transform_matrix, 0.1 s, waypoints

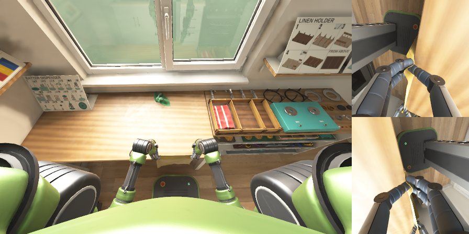R 294 -121 825, -29 22 -93, -95 3 30, 0, tips 0 -5 145, 12 0 146, -12 3 148. L 293 126 825, -29 -23 -93, 95 5 -30, 0, tips 0 2 145, 12 -3 146, -12 -4 147. Base. Head 0 58. Camera 99 0 1645, 53 0 -85, 0 -100 0
right matrix: -0.097 -0.953 -0.285 0.294 -0.975 0.033 0.221 -0.121 -0.201 0.300 -0.933 0.825; gripper: 0.000; thumb: 0.000 -0.005 0.145; index: 0.012 0.000 0.146; middle: -0.012 0.003 0.148
left matrix: -0.114 0.952 -0.285 0.293 0.973 0.049 -0.227 0.126 -0.202 -0.303 -0.931 0.825; gripper: 0.000; thumb: 0.000 0.002 0.145; index: 0.012 -0.003 0.146; middle: -0.012 -0.004 0.147
base: 0.000 0.000 0.000
head: -0.001 1.013

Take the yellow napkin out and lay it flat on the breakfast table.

right matrix: -0.099 -0.951 -0.294 0.330 -0.978 0.039 0.205 -0.121 -0.183 0.308 -0.934 0.819; thumb: 0.000 0.024 0.125; index: 0.012 -0.023 0.132; middle: -0.012 -0.022 0.132
left matrix: -0.107 0.949 -0.296 0.325 0.977 0.046 -0.208 0.127 -0.184 -0.311 -0.932 0.819; thumb: 0.000 -0.027 0.125; index: 0.012 0.020 0.133; middle: -0.012 0.020 0.133
base: 0.000 0.000 0.001
head: 0.002 1.013
